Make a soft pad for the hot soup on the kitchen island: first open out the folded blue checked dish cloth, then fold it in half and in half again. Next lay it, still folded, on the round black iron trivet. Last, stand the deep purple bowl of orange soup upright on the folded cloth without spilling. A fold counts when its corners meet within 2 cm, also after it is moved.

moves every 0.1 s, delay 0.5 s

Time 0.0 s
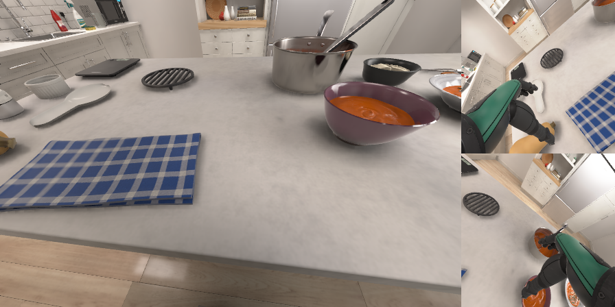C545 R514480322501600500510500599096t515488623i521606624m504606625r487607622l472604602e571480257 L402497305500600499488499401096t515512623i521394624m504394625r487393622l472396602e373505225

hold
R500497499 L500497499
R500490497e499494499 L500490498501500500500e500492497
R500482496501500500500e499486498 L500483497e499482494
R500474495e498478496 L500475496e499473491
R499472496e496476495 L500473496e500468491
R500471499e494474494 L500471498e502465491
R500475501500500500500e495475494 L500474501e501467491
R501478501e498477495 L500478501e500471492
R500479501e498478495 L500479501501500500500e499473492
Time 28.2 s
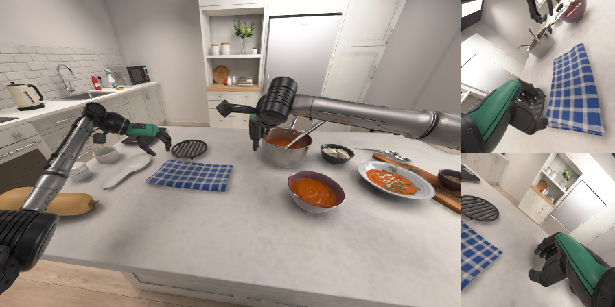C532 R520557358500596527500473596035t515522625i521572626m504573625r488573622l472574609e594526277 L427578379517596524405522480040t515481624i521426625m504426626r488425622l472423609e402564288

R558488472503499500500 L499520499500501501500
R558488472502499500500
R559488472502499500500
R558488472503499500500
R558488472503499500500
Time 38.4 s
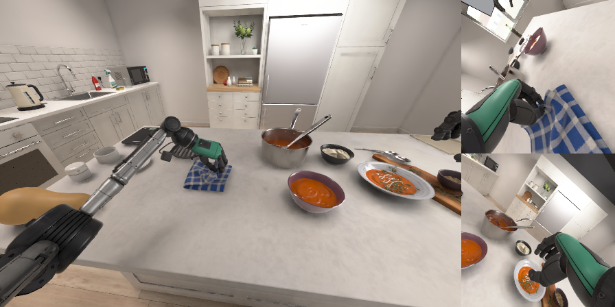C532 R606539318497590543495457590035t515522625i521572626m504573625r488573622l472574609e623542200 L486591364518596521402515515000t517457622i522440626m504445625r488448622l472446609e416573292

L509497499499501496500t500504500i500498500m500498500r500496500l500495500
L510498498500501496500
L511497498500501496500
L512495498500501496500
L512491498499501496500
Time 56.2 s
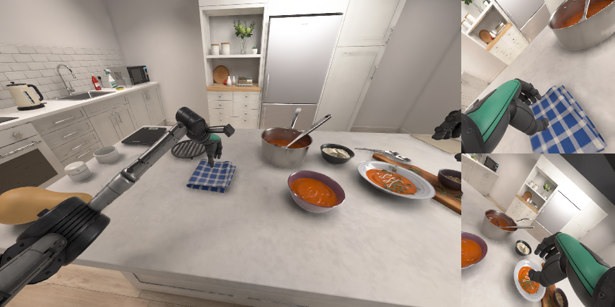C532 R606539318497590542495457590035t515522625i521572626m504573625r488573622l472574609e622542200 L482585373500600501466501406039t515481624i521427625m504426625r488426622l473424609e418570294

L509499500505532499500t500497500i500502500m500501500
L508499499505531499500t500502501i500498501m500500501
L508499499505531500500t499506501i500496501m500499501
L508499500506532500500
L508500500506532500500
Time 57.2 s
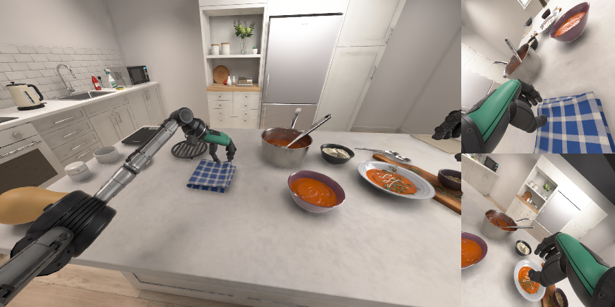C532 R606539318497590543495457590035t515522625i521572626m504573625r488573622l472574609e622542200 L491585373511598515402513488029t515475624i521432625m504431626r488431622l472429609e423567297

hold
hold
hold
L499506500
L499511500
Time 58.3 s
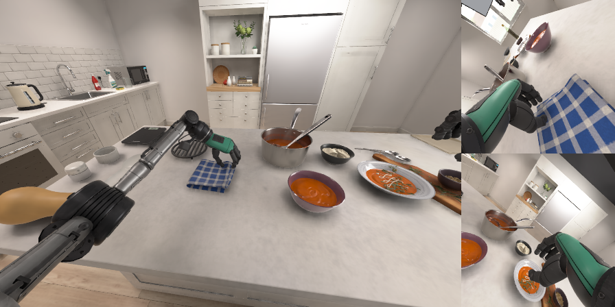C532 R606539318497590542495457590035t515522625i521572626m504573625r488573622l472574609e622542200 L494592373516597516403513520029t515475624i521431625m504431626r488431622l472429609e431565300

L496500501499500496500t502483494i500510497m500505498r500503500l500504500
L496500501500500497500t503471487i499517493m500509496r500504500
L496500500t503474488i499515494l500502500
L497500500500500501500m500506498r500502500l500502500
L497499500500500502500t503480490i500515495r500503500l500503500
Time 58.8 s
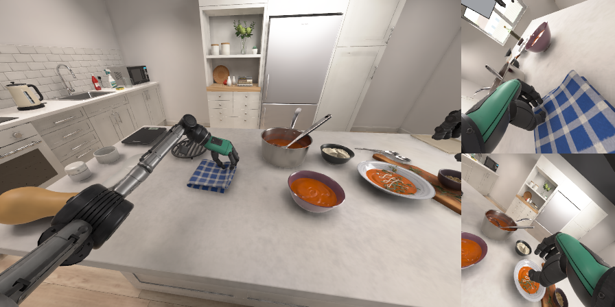C532 R606539318497590543495457590035t515522625i521572626m504573625r488573622l472574609e622542200 L493593373520597515404517520016t515468623i521437625m504436625r488437622l472435609e430566299

L498499500501500503500t503479489i500517494m501505499r500503500
L497499500501500503500t503479489r500503500l500503500
L497499501500500503500t503478488i499518493m500505499r500503500
L497499501t503477488m500506498l501502500
L498499500500500501500i499519493m500506498l501502500
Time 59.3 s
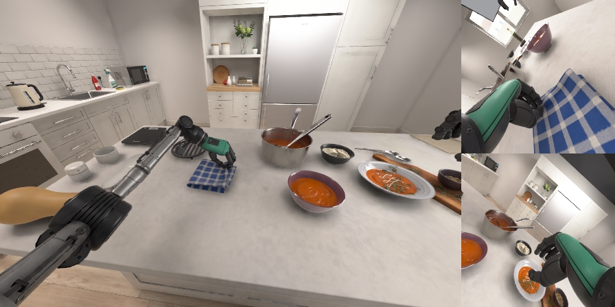C532 R606539318497590543495457590035t515522625i521572626m504573625r488573622l472574609e622542200 L491594374521596515404518520000t516456620i520441624m504444622r488442622l472440609e429567299

L499495500t504476488r500501500
L499491500t504475487i501520492m500506498r500502500l500502500
L500487500
L501486500t504474486i500521491m501507497r500502500l500502500
L503486499
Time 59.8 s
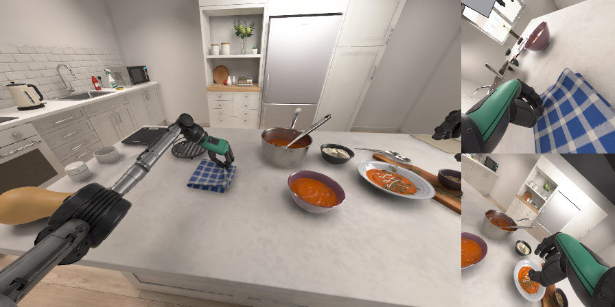C532 R606539318497590542495457590035t515522625i521572626m504573625r488573622l472574609e622542200 L490593374518597516403514520000t515456621i519442625m504446623r488446622l473444609e429566299

L505488498
L507492498i497521491e499496501
L507495498e499497501
L504498499e500499500
Lt502474486r500501500
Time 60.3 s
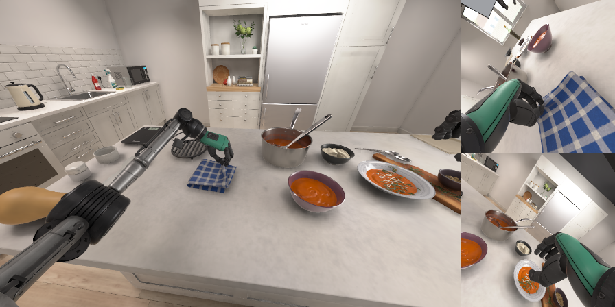C532 R606539318497590543495457590035t515522625i521572626m504573625r488573622l472574609e622542200 L490588374517597516403514520000t518455621i523442625m505447623r488448622l473447609e429563300

Ll500501500
Lm500506498
Li497522491
L501502499500500499500
L502506499500500497500t503473486m500506497r500501500l500501500
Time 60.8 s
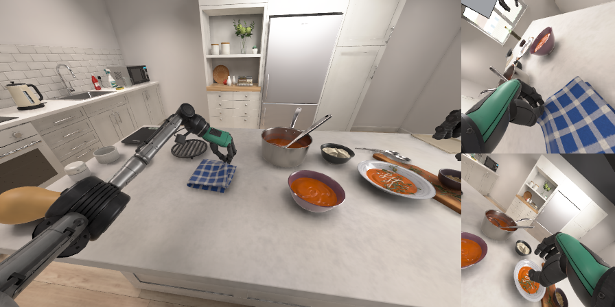C532 R606539318497590543495457590035t515522625i521572626m504573625r488573622l472574609e622542200 L492585373517597516403514520000t518455621i523442626m505447623r488449622l473447609e429562300

L503511499499500496500t503473485i500523490m500507497
L503515500499500496500i500524490
L503517500499500495500t504473485r500501499l500501500
L502515500499500495500
L502511499499500496500t503475486i499522490m500505497r500499500l500499500
L506504497t501492496i500509496m500492501r499490502l497490501
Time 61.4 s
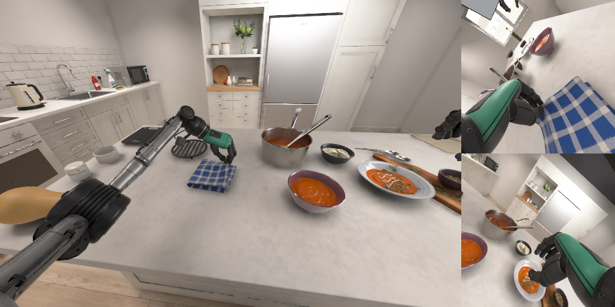C532 R606539318497590542495457590035t515522625i521572626m504573625r488573622l472574609e622542200 L493587373521597515404517520000t515455622i519441626m504448624r488450622l472449609e429564300

L508499495t497518502i498490499m500477503r499476502l498480501
L508497496t498535506i498481501m499473504r500474501l500478500
L505498498m500481502r501484499
L504498499t500518501i499488500m500491500r501493498l501490499
L504498499t500510500l501494499
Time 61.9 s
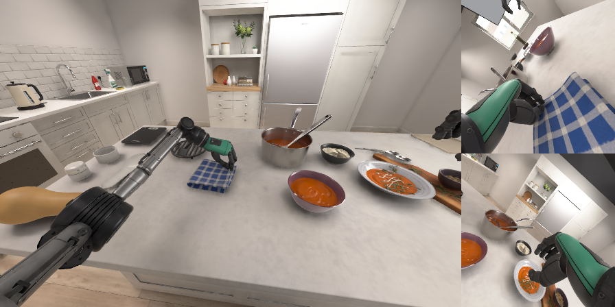C532 R606539318497590542495457590035t515522625i521572626m504573625r488573622l472574609e623542200 L495594372527595514405524520000t517448619i525446625m504451622r487448622l472446610e430568298

L504498499t501508500
L505497499r500499500
L505496499
L503491499
L499481500t500499500
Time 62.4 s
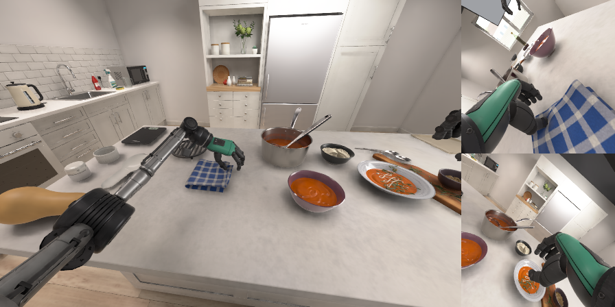C532 R606539318497590543495457590035t515522625i521572626m504573625r488573622l472574609e622542200 L498592371527595514405524520044t515483624i522424626m504423625r488423622l472421609e431568298

L495476500499495500500t500497500
L493482500497483501500t500496500
L491492500494473502500
L489497501493468502500
L487498502493467502500
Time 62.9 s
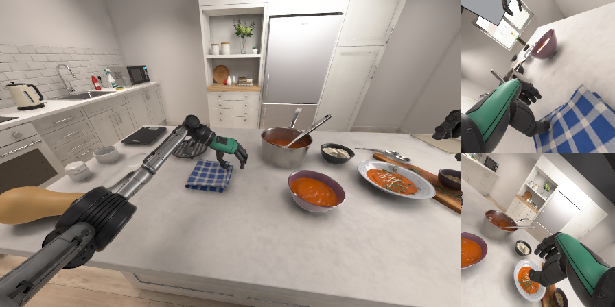C532 R606539318497590542495457590035t515522625i521572626m504573625r488573622l472574609e622542200 L500588371527595514405524520050t515488624i521423626m504423625r488422622l472420609e431567299

L487499502493467502500e478503491
L487499501493467503500
L486499501493467503500
L486498502493466502500
L486498502493466502500
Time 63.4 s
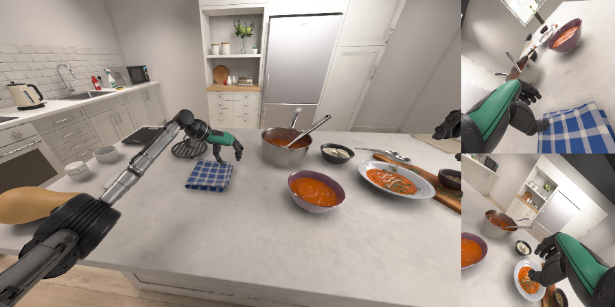C532 R606539318497590542495457590035t515522625i521572626m504573625r488573622l472574609e623542200 L495584371518597514405521475047t515484624i521423626m504423625r488422622l472420609e421571295

L487498502493467503500
L488499502493467503500
L490501502493470502500
L492504501495478502500
L493505501497487501500
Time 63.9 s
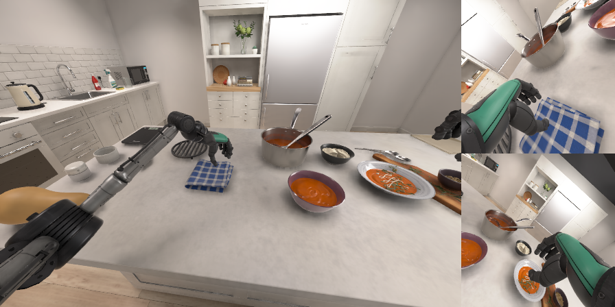C532 R606539318497590542495457590035t515522625i521572626m504573625r488573622l472574609e623542200 L487583372506599509435511425047t515484624i521423626m504423625r488422622l472420609e415570293

hold
hold
hold
hold
L499503500
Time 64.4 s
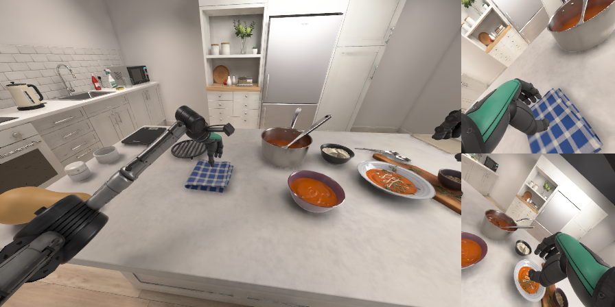C532 R606539318497590542495457590035t515522625i521572626m504573625r488573622l472574609e622542200 L482585373500600500473500404047t515484624i521423626m504423625r488422622l472420609e418569294

L496510501500499501500
L494517501500497501500
L494520502500497500500
L494520502500497500500
L495516502
L496512500
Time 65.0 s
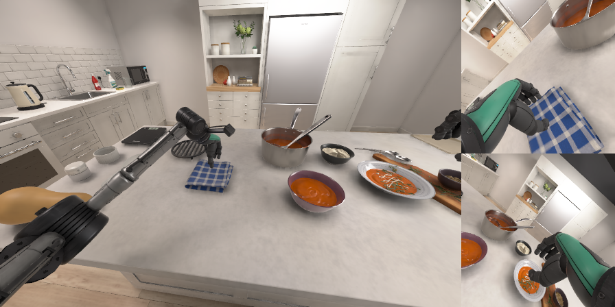C532 R606539318497590543495457590035t515522625i521572626m504573625r488573622l472574609e622542200 L481586373500600500475500403047t515484624i521423626m504423625r488422622l472420609e417570294

L498508500500499501500
Lt499500500
hold
hold
hold
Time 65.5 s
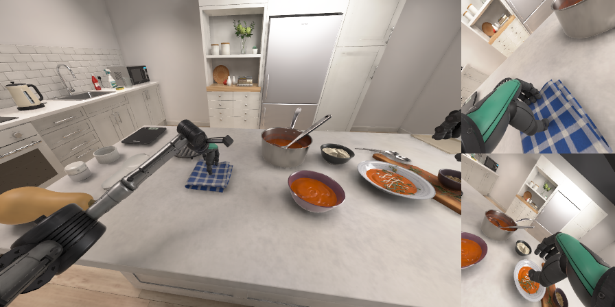C532 R606539318497590543495457590035t515522625i521572626m504573625r488573622l472574609e622542200 L479595374500600500478500402046t516484624i521423626m504423625r488422622l472420609e416573292

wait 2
Lt500498500i500501500r500504500l500504500
L498505498t500488498i499507499m500503499r500506500l500506500
L498505497t501476495i499513498m500506499
L498504497t503466489i499519496m500510498r500504500l500504500
L499504497t503471489i500518495m500510498r500505500l500505500
L500504496t502482493i500514496m500509499r500506500l500506500
L500504496t502484494i500516496m500509499r500506500l500505500
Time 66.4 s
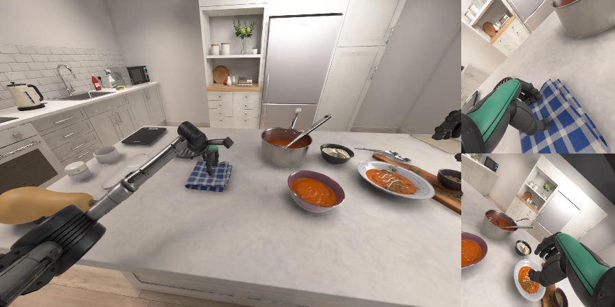C532 R606539318497590543495457590035t515522625i521572626m504573625r488573622l472574609e622542200 L479595374499600501479500402045t515483624i521423625m504423625r488424622l472422609e416573292

L499504496t502485494r500505500l501504500
L499504496t502482492i500518495m500509498r500505500l501504500
L499505495t501483493m500509498r500505500l500504500
L499505495t502480491i499519494m501510497l500503500
L499505496t502479490i499519494m501510497l500502500
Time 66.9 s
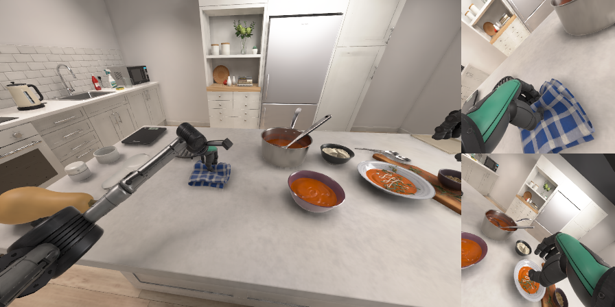C532 R606539318497590543495457590035t515522625i521572626m504573625r488573622l472574609e622542200 L478596372499600501479501402012t517459619i521433624m504432624r488432622l472431609e415574291

L499505496t502478490i499520494r500503499
Lm500510497l500501500
Lt502477489i499521493m500511496r500503500l500502500
L500505498r500504500
Lm501511496l500502500
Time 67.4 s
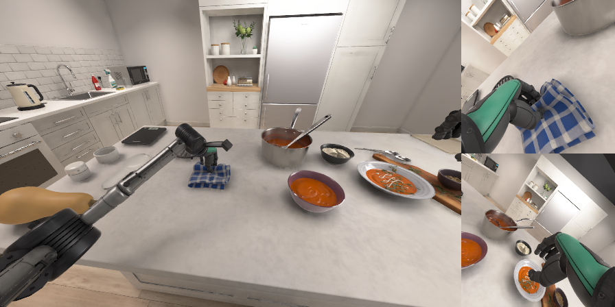C532 R606539318497590543495457590035t515522625i521572626m504573625r488573622l472574609e622542200 L478596371499600501479501402010t517459620i521434625m504434625r488437622l472437609e414574290

Li500522492
Lt502476488m501511496
L499504499
hold
hold
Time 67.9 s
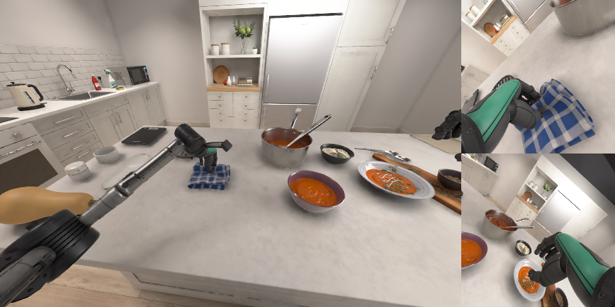C532 R606539318497590543495457590035t515522625i521572626m504573625r488573622l472574609e622542200 L478595370499600501479501402010t517459621i521434625m504435625r487439622l472439609e414575290

L500496499m500511496
L500487499
L501476499m500512496r500503499
L501469499l500501500
L501472500t502475488
L500479500i497522492
L500489500
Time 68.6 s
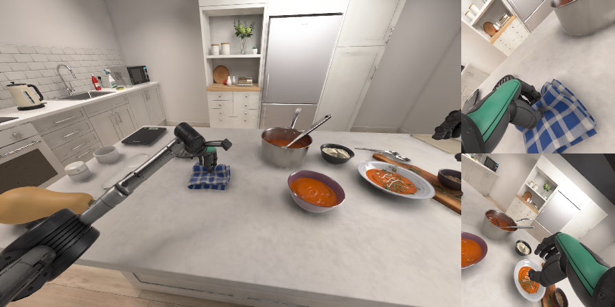C532 R606539318497590542495457590035t515522625i521572626m504573625r488573622l472574609e622542200 L477593370499600500479500402009t518460621i523435625m504436625r488440622l472440609e414574291

Lt502474487m500512495r500502500l500501500
Li500523492
hold
L500499500m501512495r500502499
Lt502473486m501512495l500501500
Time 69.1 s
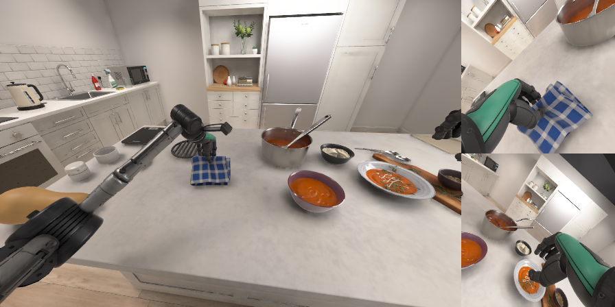C532 R606539318497590543495457590035t515522625i521572626m504573625r488573622l472574609e622542200 L478582370499600500479500402009t517460621i520435626m504436626r487442622l472441609e415569294

hold
Lm501512495
L499500501
L494499505501499499500i498523491
L487497511503497499500
L479496518504495500500
L474496523505495500500t501472486r500502500
L471495526506494500500
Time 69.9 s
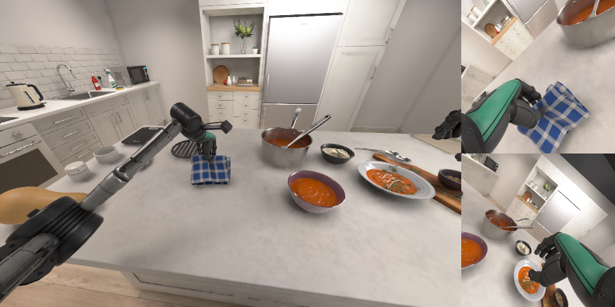C532 R606539318497590542495457590035t515522625i521572626m504573625r488573622l472574609e622542200 L478582370499600500479500402008t518460622i522436626m504437626r487443622l472443609e416569294

L470494527507494500500
L470494527507494500500m500513495
L470495527506493500500i496523491
L471495527506493500500l500501500
L473496527507493500500i497524491
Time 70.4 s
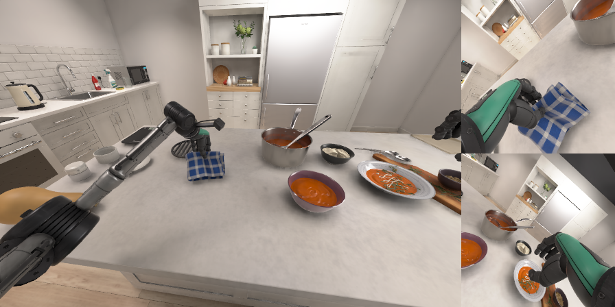C532 R606539318497590543495457590035t515522625i521572626m504573625r488573622l472574609e622542200 L469580378500600505485505401008t518460622i524436626m504437626r487444622l472443609e413568293

L476497530508493500500
L481498533508492500500e508491507
L486500536508492501500t504472486r501502499
L490501537508492501500i499524490m502514494
L492503537509491500500
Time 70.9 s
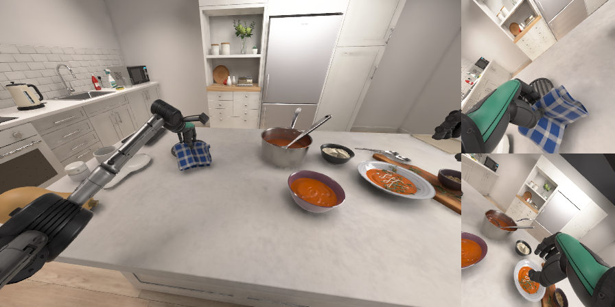C532 R606539318497590543495457590035t515522625i521572626m504573625r488573622l472574609e622542200 L454578393499599516497516401008t516459622i521436626m503437626r487444622l472443609e412565294

L492503537509491500500
L492509533509491500500
L494514527508492500500
L498521512
L502522499503498501500
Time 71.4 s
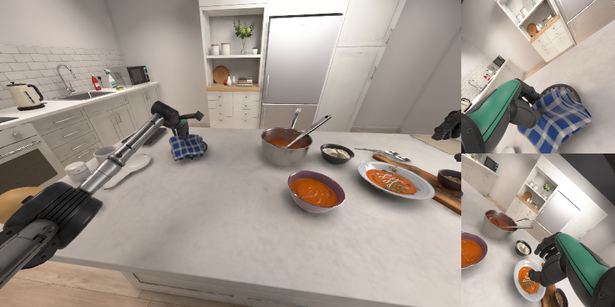C532 R606539318497590543495457590035t515522625i521572626m504573625r488573622l472574609e623542200 L445578411495596528510528405008t515459622i520436627m504437627r487444622l472444609e420561299

L502520493
L502515493
L501508496
hold
hold
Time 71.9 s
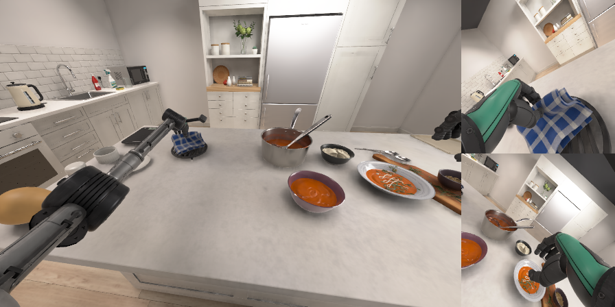C532 R606539318497590542495457590035t515522625i521572626m504573625r488573622l472574609e622542200 L442585424492592537521538410008t515459622i520436627m504436627r487443622l472444609e429559301

hold
hold
hold
hold
hold
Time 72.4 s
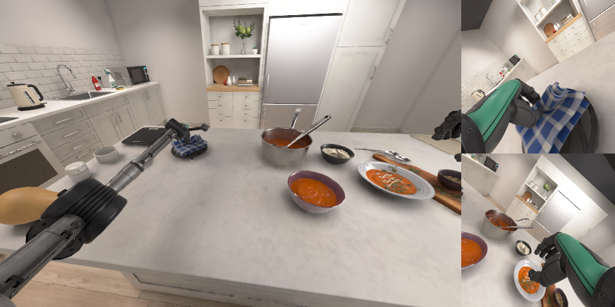C532 R606539318497590543495457590035t515522625i521572626m504573625r488573622l472574609e622542200 L443590422491592538521539410008t515459622i520436627m504436627r487443622l472444609e427563300

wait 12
L500499500t504475488i500522491m500513494r500502500l500499500
L500498500t502491496i501511495m500504496r500494500l499492501
L500497500t500513502i501496499m500494498r500490499l500484501
Lt500522503i500490499m501490499r500487499l501486500
L500497500t499522502i500489499m500490499r500490499l501489499
L499497500t500517501m500494500r500491500l500493499
L499498500t500512500i500498500m500499500r500495500l500496500
L500498500t500508500
L500498500
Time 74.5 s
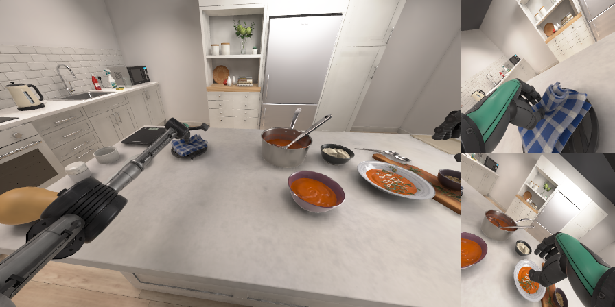C532 R606539318497590543495457590035t515522625i521572626m504573625r488573622l472574609e622542200 L443589422491592538521539410024t515470623i521431625m504430625r487433622l472430610e427562300

L500496499t500503500i500501500
L501488497t500501500
L502476494t500498500i500502500m500503500r500503500l500502500
L506462487500501500500t500494500i500503500l500503500
L511455479501503500500e481496496
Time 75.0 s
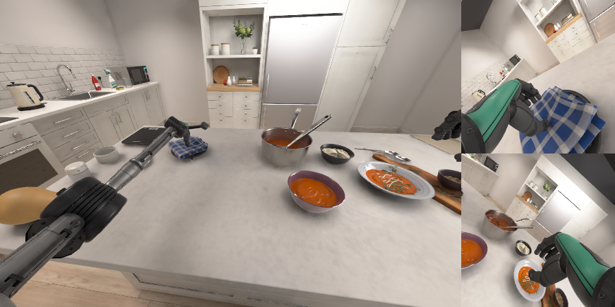C532 R606539318497590543495457590035t515522625i521572626m504573625r488573622l472574609e622542200 L443587422491592538521539411046t515486624i521425625m504425625r487425622l472423609e427562300

L520459469504509500500t500495500e471505490
L526469461507516500500t500499500i500499500r500501500l500501500
L530478456508519501500t500493499i500503499m500502499
L531480456507519501500t500498500i500501500m500501500
L527484463505515500500t500496500i500501500m500501500
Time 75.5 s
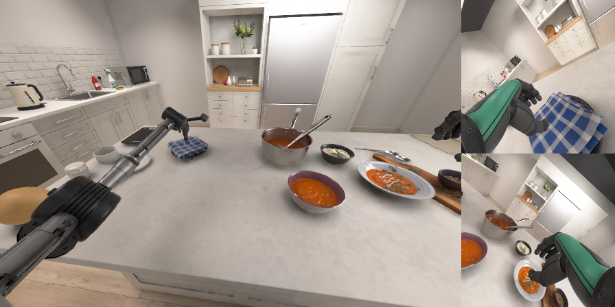C532 R606539318497590542495457590035t515522625i521572626m504573625r488573622l472574609e622542200 L446574417492592539520540410039t515482624i521428625m504428625r487428622l472426609e422561299

L520489473504511500500t501488498i500505499m500503499r500499500
L511494486502506500500t500500501i500499500m500499500l500499500
L504498495i500498501
hold
Lt500503500
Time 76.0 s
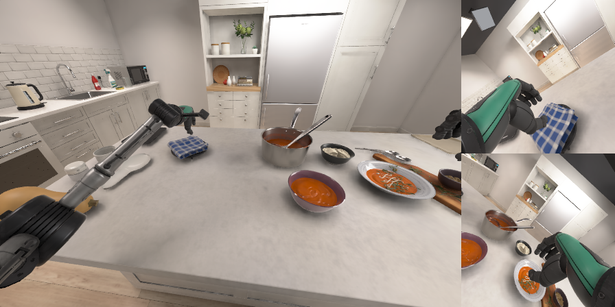C532 R606539318497590543495457590035t515522625i521572626m504573625r488573622l472574609e623542200 L460561397503586551495551414033t515477624i521429625m504430625r487429621l472427609e407567290

Le497496499
Le491487499
Le485478499
L499500500e484474499
Le485473499
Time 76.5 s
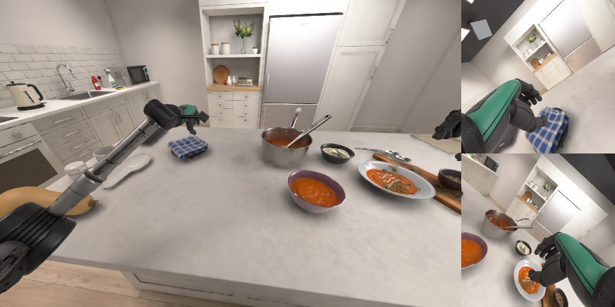C532 R606539318497590542495457590035t515522625i521572626m504573625r488573622l472574609e622542200 L462560393506585552490552415034t515477625i521429626m504429625r487428622l472426609e406568289

Le487473499
L500499500e490475499
L500498500501501499500e491474498
Le492474498
L499500500500500500500e494474498
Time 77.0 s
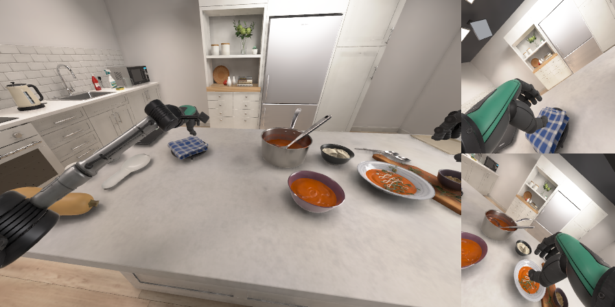C532 R606539318497590543495457590035t515522625i521572626m504573625r488573622l472574609e623542200 L463560393506585552490553415034t515478624i521429626m504429625r487428622l472426609e400558289

Le497477499
L499498500
hold
hold
hold
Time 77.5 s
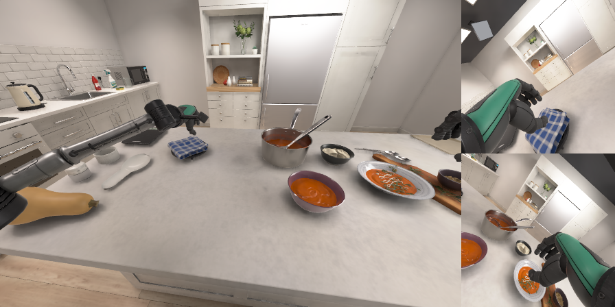C532 R606539318497591542495457590035t515522625i521572626m504573625r488573622l472574609e623542200 L463560393506585552490553416034t515478624i521429626m504429625r487428622l472426609e395545288

L510500490501503499500
L520500479502506499500
L532500465503509498500e493501494
L539500456504511498500e492502493
L545501450505513498500e495504495
L545501450504513498500e497506497
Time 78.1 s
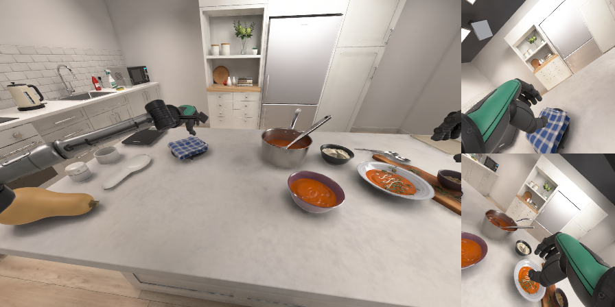C532 R606539318497590542495457590035t515522625i521572626m504573625r488573622l472574609e622542200 L463560393506585552490553416034t515478624i521429626m504429625r487428622l472426609e394542288

L546501451504513497500e499506499
L546501451504513497500e502506502
L546501450505514498500
L545502450504514498500
L545501451504513497500
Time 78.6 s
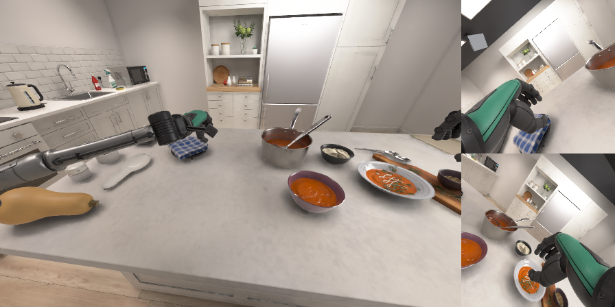C532 R606539318497590542495457590035t515522625i521572626m504573625r488573622l472574609e622542200 L481560373519581556477559423034t515478624i521429626m504429625r487428622l472426609e391543285

L546501451504513497500e518509513
L546501452505513498500e521508515
L545502452505514498500e523509515
L545504452505516497500e525513513
L544508455505516497500e526517512
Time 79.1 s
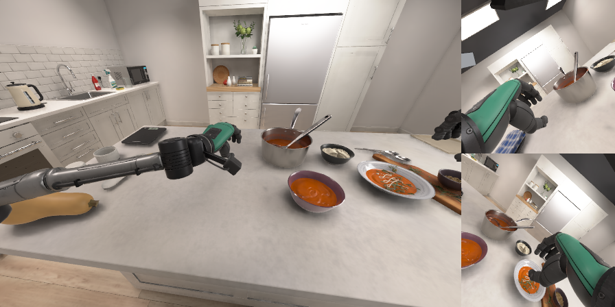C532 R606539318497590542495457590035t515522625i521572626m504573625r488573622l472574609e622542200 L505560347535575556463566434034t515478624i521429626m504429625r487428622l472426609e395548288

L540524469503511498500e529525510
L534541485e530531506
L523545499500501500500e522529501
L513536504e512521497
L505521504
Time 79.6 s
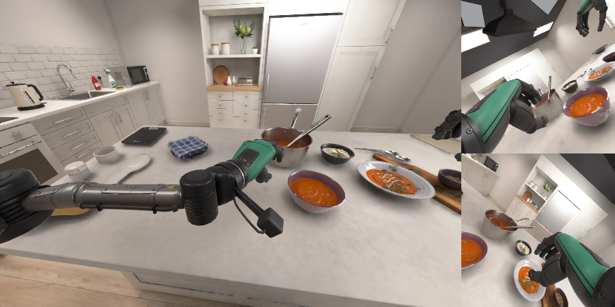C532 R606539318497590543495457590035t515522625i521572626m504573625r488573622l472574609e622542200 L528561322552568551452573451034t515478624i521429626m504429625r487428622l472426609e407553295

hold
hold
hold
L504505504
L508511507
